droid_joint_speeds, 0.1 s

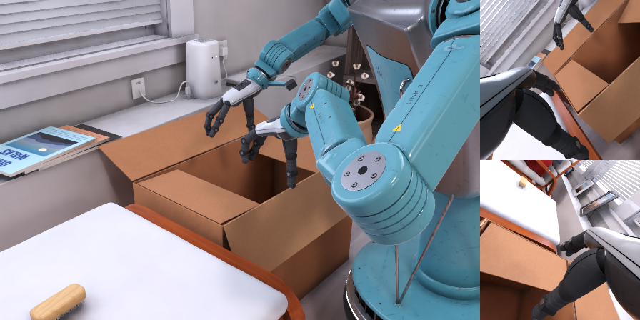R joints -13 68 4 136 23 -36 38, 476 -299 547, 17 6 -98, 93 34 18, 96, tips 15 -12 123, 21 106 124, 4 106 125. L joints 75 34 -85 136 21 -66 45, 435 -8 575, 8 -12 -99, -56 82 -14, 96, tips 15 12 123, 21 -106 124, 4 -107 125. Torso joints 7. Camera 618 868 989, -13 -91 -40, -99 14 0

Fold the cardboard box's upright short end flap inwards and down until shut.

done
